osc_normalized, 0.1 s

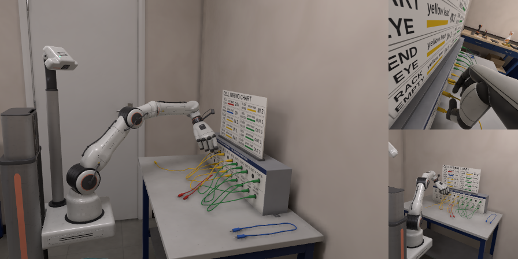R 758 102 128, 33 -5 -94, -14 -99 1, 6, tips 22 47 154, 25 87 157, 9 62 97, -14 58 85, -31 56 77. Base. Camera 66 -1282 573, 37 91 -20, 93 -37 4

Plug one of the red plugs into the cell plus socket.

[-0.007, 0.004, 0.003, 0.000, 0.000, 0.000, 0.92, 0.000, 0.000, 0.000, 0.000, 0.000, 0.000, 0.000, -0.001, 0.009, 0.000, 0.000, 0.000, 0.000, 0.000, 0.000, 0.000, 0.000, 0.000]
